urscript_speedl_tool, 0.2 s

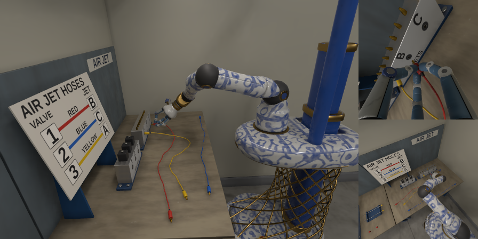R -161 495 1082, -77 64 4, 64 77 -2, 8, tips 0 -10 144, 12 3 145, -13 4 145. Base. Camera 572, -3 41 91, 100 6 0

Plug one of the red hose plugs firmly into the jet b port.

speedl(in_tool([-0.014, -0.004, 0.039, -0.05, -0.09, -0.06]), a=5)
rq_move(255)
set_thumb([0.000, 0.000, 0.000])
set_index([-0.004, 0.005, -0.004])
set_middle([0.000, 0.000, 0.000])
set_base([0.000, 0.000, 0.00])
